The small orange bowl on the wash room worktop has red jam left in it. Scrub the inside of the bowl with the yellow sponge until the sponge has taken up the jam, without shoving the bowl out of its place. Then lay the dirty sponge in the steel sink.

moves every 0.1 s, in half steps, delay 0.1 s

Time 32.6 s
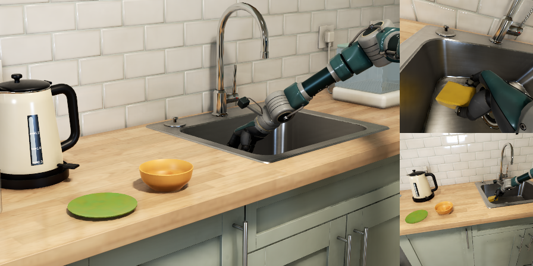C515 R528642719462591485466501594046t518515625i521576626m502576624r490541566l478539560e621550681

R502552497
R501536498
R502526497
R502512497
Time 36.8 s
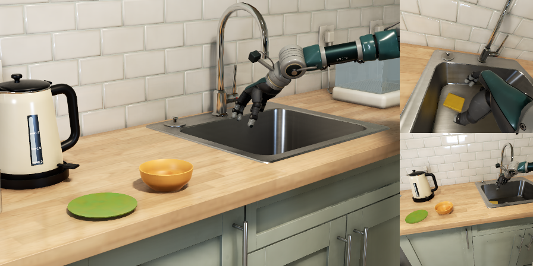C515 R534607711462591486466500594081t515499624i524595625m506594625r490541566l478539560e642547679

done
